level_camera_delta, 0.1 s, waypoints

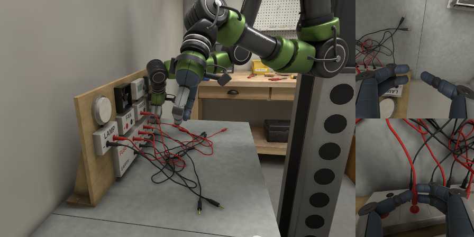R -97 358 968, -8 98 -16, -8 -17 -98, 4, tips 0 -12 127, 12 10 130, -12 10 130. L -1 177 493, -22 97 4, -18 0 -98, 20, tips 0 19 129, 12 -18 130, -12 -18 130. Base. Camera 1252, -1 33 95, 100 2 0

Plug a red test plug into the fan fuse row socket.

R496502500500500499496t500507496i500493496m500491495 L500500500500500500499t500500500i500499500m500499500 B500500500
